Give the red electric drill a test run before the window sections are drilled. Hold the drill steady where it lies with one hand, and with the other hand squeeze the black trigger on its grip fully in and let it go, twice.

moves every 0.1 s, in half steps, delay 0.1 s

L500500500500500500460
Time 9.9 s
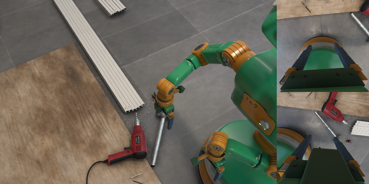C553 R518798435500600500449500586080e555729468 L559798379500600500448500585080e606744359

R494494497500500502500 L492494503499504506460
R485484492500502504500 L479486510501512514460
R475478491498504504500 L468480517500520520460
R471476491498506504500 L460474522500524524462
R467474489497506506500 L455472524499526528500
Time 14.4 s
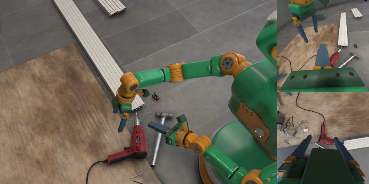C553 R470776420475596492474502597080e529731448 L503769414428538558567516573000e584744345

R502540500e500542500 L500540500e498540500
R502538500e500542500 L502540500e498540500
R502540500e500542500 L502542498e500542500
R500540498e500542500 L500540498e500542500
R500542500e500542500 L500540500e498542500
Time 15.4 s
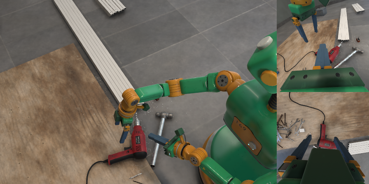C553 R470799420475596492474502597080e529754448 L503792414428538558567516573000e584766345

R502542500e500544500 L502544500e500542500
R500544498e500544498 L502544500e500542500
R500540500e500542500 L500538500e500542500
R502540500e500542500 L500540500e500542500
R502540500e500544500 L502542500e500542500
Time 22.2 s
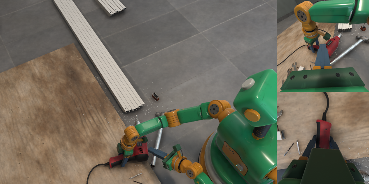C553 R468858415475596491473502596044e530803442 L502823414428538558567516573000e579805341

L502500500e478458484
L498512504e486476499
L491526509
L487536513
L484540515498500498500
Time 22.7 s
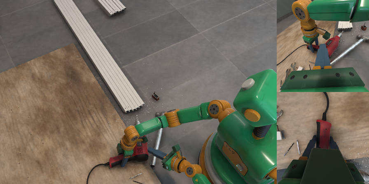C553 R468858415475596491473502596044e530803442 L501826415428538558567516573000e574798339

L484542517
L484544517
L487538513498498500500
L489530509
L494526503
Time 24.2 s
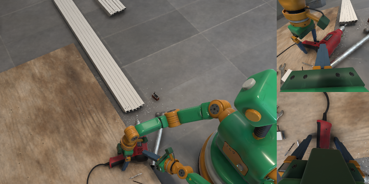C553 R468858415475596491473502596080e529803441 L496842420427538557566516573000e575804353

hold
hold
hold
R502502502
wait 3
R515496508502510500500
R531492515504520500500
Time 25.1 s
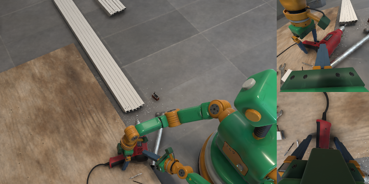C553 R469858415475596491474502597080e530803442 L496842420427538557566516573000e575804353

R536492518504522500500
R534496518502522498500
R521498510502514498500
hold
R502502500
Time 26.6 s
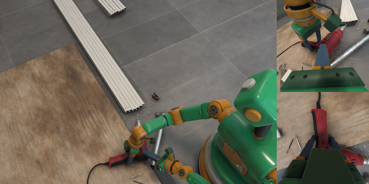C553 R476857419474597498491499600053e534807447 L496842420427538557566516573000e575804353

hold
hold
hold
hold
hold
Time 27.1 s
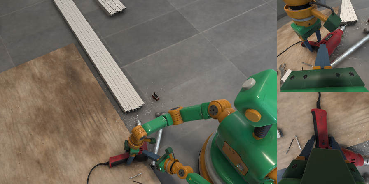C553 R476857419474597498491500600053e534807447 L496842420427538557566516573000e575804353

hold
hold
R502500500500500500523
hold
hold
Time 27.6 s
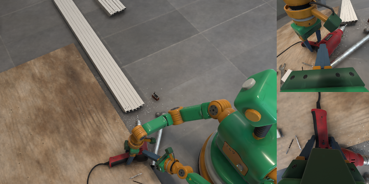C553 R476857419474596498491500600053e534807447 L496842420427538557566516573000e575804353

hold
hold
hold
hold
R500500500
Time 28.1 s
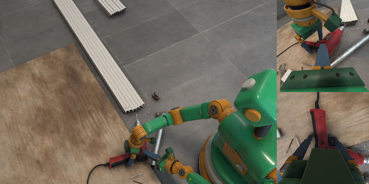C553 R476857419474597498491499600076e534807447 L496842420428538557566516573000e575804353

R500502500500500500466
hold
R500500500
hold
hold
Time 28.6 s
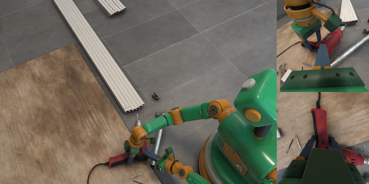C553 R476857419474597498491500600053e534807447 L496842420427538557566516573000e575804353

hold
hold
hold
hold
hold
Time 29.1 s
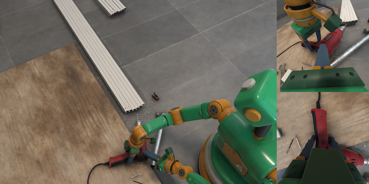C553 R476857419474597498491500600053e534807447 L496842420427538557566516573000e575804353

hold
hold
hold
hold
hold
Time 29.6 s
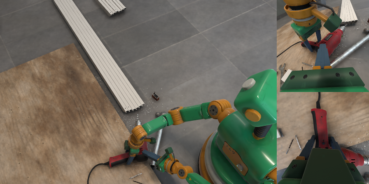C553 R476857419474597498491500600053e534807447 L496842420427538557566516573000e575804353

R500500500500498500527
hold
hold
hold
hold
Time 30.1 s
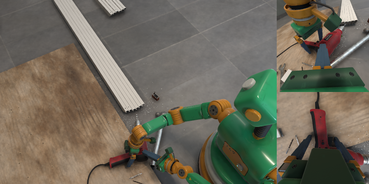C553 R476857419474597498490500600080e534807447 L496842420428538557566516573000e575804353

hold
R500500500 L500512498
R506482503 L500498498
R512458503 L500480496
R516436502 L511470491
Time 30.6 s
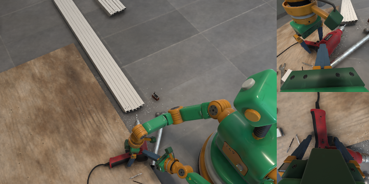C553 R477854419474597498490500600080e534807448 L496841420428539557566516573000e575803353

R520422500 L526474483500500498540
R522416502e482472514 L546474466500500500540
R522414502e478460518 L563468452500500500540
R518426502e478458516 L563466450500500500540
R516444500e483464512 L553470457500500500540
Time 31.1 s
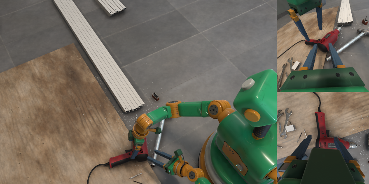C553 R482833420473596498490500600080e531801452 L507833411428540556566516574050e578804338

R510470499e491478507 L533482473
R506488501
hold
hold
hold
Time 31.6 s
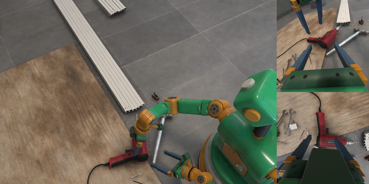C553 R484828420474597498490500600080e529796454 L512830407428540556566515574079e582803330

hold
R500500498
hold
R500498498
hold
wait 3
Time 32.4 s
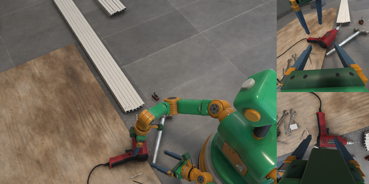C553 R484828419474597498490500600080e528796453 L512830407428540556566515574079e582803330

hold
hold
hold
hold
hold
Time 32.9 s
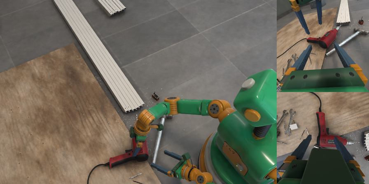C553 R484828419474597498490500600080e528796453 L512830407428540556566515574079e582803330

done
